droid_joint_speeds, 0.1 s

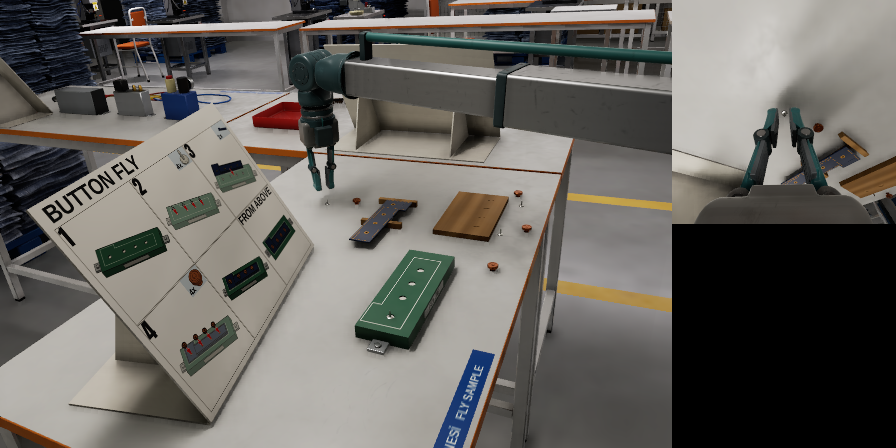R joints -3 92 272 272 0 -91 31, 1053 54 45, 1 0 -100, -47 -88 -1, 14. Torso joints 605. Base. Camera 262 778 468, 65 -62 -44, -71 -70 -8

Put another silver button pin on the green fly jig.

[-0.01, -0.03, -0.006, -0.007, 0.00, 0.03, 0.01, 0.85, 0.000, 0.000, 0.000, 0.00]
